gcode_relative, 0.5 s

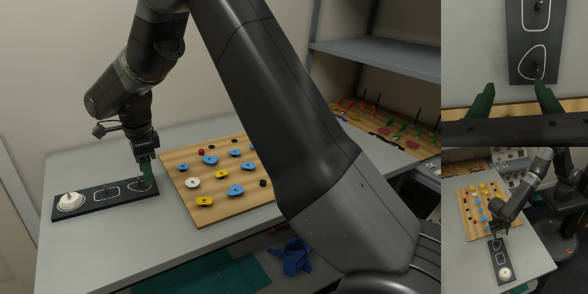R 603 217 74, 0 0 -100, 100 5 0, 59. Base. Camera -32 250 519, 80 -31 -52, -37 -93 -2

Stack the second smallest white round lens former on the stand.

G91 G1 X-18.3 Y-99.4 Z-10.8 A0.2 B-0.3 C1.3 S58.9
